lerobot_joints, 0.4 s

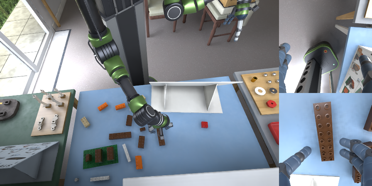R joints 7 -3 79 41 -64 100, 456 -200 47, 0 0 -100, -52 -86 0, 54, tips 0 -36 145, 12 35 147, -12 35 146. L joints 54 -7 120 42 -107 106, 328 442 262, 0 0 -100, 82 -58 0, 126, tips 0 75 145, 12 -74 147, -12 -74 147. Torso joints 763. Base. Camera 634 -374 863, -46 24 -86, 60 79 -10
{"right_j1.pos": 6.7, "right_j2.pos": -3.1, "right_j3.pos": 79.4, "right_j4.pos": 40.6, "right_j5.pos": -63.9, "right_j6.pos": 100.1, "right_grip.pos": 42, "right_thumb_x.pos": 0.0, "right_thumb_y.pos": -36.1, "right_thumb_z.pos": 145.4, "right_index_x.pos": 11.5, "right_index_y.pos": 34.7, "right_index_z.pos": 146.6, "right_middle_x.pos": -11.5, "right_middle_y.pos": 34.5, "right_middle_z.pos": 146.4, "left_j1.pos": 54.3, "left_j2.pos": -7.0, "left_j3.pos": 119.7, "left_j4.pos": 42.3, "left_j5.pos": -106.9, "left_j6.pos": 105.5, "left_grip.pos": 100, "left_thumb_x.pos": 0.0, "left_thumb_y.pos": 75.2, "left_thumb_z.pos": 145.4, "left_index_x.pos": 11.5, "left_index_y.pos": -74.1, "left_index_z.pos": 146.5, "left_middle_x.pos": -11.5, "left_middle_y.pos": -74.1, "left_middle_z.pos": 146.5, "t1.pos": 762.7, "forward.pos": 0.0, "left.pos": 0.0, "turn_left.pos": 0.0}

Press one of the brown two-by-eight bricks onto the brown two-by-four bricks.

{"right_j1.pos": 6.9, "right_j2.pos": -2.2, "right_j3.pos": 76.1, "right_j4.pos": 41.9, "right_j5.pos": -62.2, "right_j6.pos": 98.0, "right_grip.pos": 43, "right_thumb_x.pos": 0.0, "right_thumb_y.pos": -36.3, "right_thumb_z.pos": 145.4, "right_index_x.pos": 11.5, "right_index_y.pos": 35.1, "right_index_z.pos": 146.7, "right_middle_x.pos": -11.5, "right_middle_y.pos": 35.4, "right_middle_z.pos": 146.4, "left_j1.pos": 54.3, "left_j2.pos": -7.0, "left_j3.pos": 119.7, "left_j4.pos": 42.3, "left_j5.pos": -106.9, "left_j6.pos": 105.5, "left_grip.pos": 100, "left_thumb_x.pos": 0.0, "left_thumb_y.pos": 75.2, "left_thumb_z.pos": 145.4, "left_index_x.pos": 11.5, "left_index_y.pos": -74.1, "left_index_z.pos": 146.5, "left_middle_x.pos": -11.5, "left_middle_y.pos": -74.1, "left_middle_z.pos": 146.5, "t1.pos": 762.7, "forward.pos": 0.0, "left.pos": 0.0, "turn_left.pos": 0.0}
